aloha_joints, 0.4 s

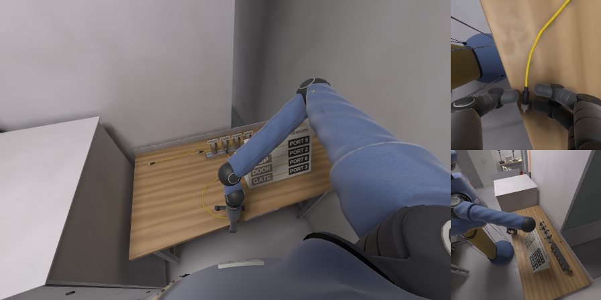R joints 82 29 -129 132 -61 -33 -156, 395 -134 4, 0 0 -100, 96 -29 0, 24, tips 0 -24 158, 15 22 160, -15 22 160. Torso joints 886. Base. Head -15 48. Camera 133 -26 849, 64 -17 -75, -26 -97 0
[1.431, 0.500, -2.252, 2.308, -1.058, -0.583, -2.721, 0.16, 0.000, -0.024, 0.158, 0.015, 0.022, 0.160, -0.015, 0.022, 0.160, 0.886, 0.000, 0.000, 0.000, -0.262, 0.839]

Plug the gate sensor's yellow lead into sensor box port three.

[1.430, 0.497, -2.251, 2.306, -1.059, -0.582, -2.719, 0.16, 0.000, -0.024, 0.158, 0.015, 0.022, 0.160, -0.015, 0.022, 0.160, 0.886, 0.000, 0.000, 0.000, -0.261, 0.839]
